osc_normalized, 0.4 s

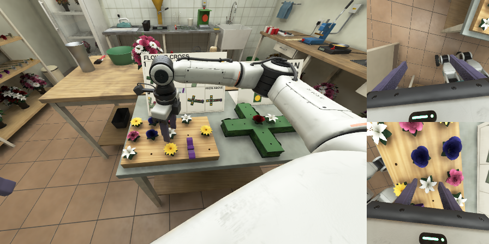R 454 -125 29, -1 0 -100, 73 -69 0, 62. L 352 308 175, 0 0 -100, 0 -100 0, 128. Base. Head -26 46. Camera 142 -35 428, 62 -30 -73, -44 -90 0

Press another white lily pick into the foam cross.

[-0.004, -0.002, -0.025, 0.000, 0.000, 0.000, 0.65, 0.000, 0.000, 0.000, 0.000, 0.000, 0.000, -1.00, 0.000, 0.000, 0.000, 0.000, 0.000]
